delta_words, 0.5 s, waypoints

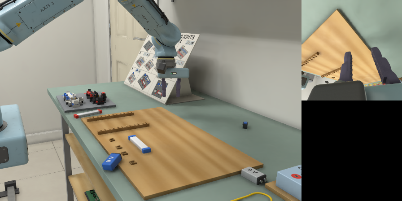R 53 258 1015, 0 98 -18, 100 0 3, 36. Base. Camera 333, 0 27 96, 100 0 0

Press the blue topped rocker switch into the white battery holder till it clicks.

R right 130 down 1 near 80 tipnear 6 ccw 41 tipright 3 B500500500
